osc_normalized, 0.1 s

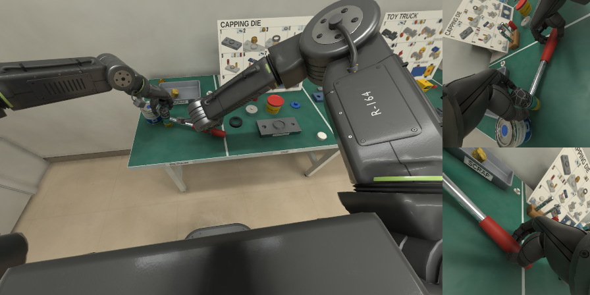R 514 -21 30, 0 0 -100, 94 -35 0, 23, tips 13 21 104, 20 56 105, 6 56 105, -9 36 47, -18 35 42. L 575 153 96, 5 17 -98, -59 80 11, 28, tips 13 -12 105, 13 -67 105, 6 -37 63, -8 -34 55, -18 -33 49. Base. Camera 123 -8 493, 54 -7 -84, -13 -99 0

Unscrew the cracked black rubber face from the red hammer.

[0.001, 0.002, -0.003, 0.000, 0.000, 0.000, 0.80, 0.000, 0.000, 0.000, 0.000, 0.000, 0.000, 0.000, 0.000, 0.000, 0.000, 0.000, 0.000, 0.000, 0.000, 0.000, 0.001, 0.001, -0.002, 0.013, 0.038, -0.274, 0.32, 0.000, 0.000, 0.000, 0.000, 0.000, 0.000, 0.000, 0.000, 0.000, 0.000, 0.000, 0.000, 0.000, 0.000, 0.000, 0.000, 0.000, 0.000]
